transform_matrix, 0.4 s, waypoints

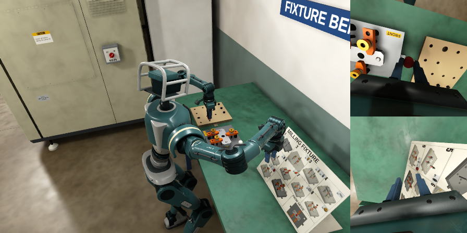R 412 -389 183, 0 0 -100, 96 28 0, 38. L 345 143 128, 0 1 -100, 16 99 1, 27. Base. Camera -232 -1078 1085, 22 79 -57, 93 -34 -11
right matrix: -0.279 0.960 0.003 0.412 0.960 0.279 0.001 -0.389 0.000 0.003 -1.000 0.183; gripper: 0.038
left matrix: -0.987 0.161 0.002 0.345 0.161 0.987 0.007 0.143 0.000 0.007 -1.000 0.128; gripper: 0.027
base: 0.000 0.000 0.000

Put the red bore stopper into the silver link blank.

right matrix: -0.279 0.960 0.003 0.412 0.960 0.279 0.002 -0.389 0.001 0.004 -1.000 0.183
left matrix: -0.988 0.153 0.008 0.359 0.153 0.988 0.003 0.021 -0.008 0.005 -1.000 0.127; gripper: 0.000
